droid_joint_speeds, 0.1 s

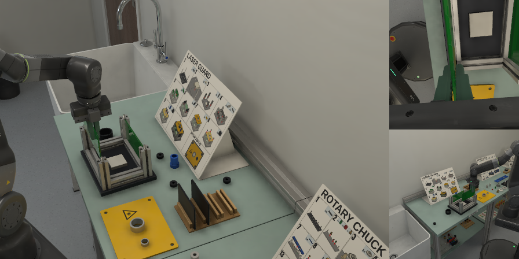R joints -19 14 100 2 65 -51, 427 68 1070, 1 4 -100, 94 -34 0, 5. Torso joints 477. Base. Camera -224 -1004 1923, 59 58 -57, 69 -72 -1

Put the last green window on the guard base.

[0.00, 0.03, 0.02, 0.00, -0.05, 0.00, 1.00, 0.000, 0.000, 0.000, 0.00]
